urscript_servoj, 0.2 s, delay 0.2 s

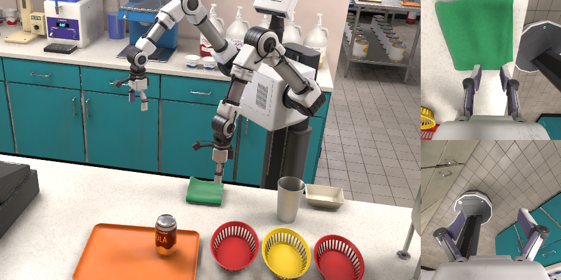R joints 146 5 102 -7 -44 2, 547 -281 1051, 0 0 -100, 0 -100 0, 96. L joints 139 -5 117 10 -21 -53, 490 226 948, 1 0 -100, -72 -69 -1, 36. Torso joints 669. Camera 1460 1384 1904, -55 -69 -47, -80 60 6
servoj([2.5479, 0.0950, 1.7785, -0.1135, -0.7695, 0.0317]) # right
rq_move(0) # right
servoj([2.4317, -0.0802, 2.0464, 0.1712, -0.3735, -0.9171]) # left
rq_move(159) # left
set_torso([0.669])

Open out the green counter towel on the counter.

servoj([2.5464, 0.0950, 1.7770, -0.1130, -0.7690, 0.0309]) # right
servoj([2.4635, -0.1253, 2.1538, 0.3350, -0.3099, -1.0084]) # left
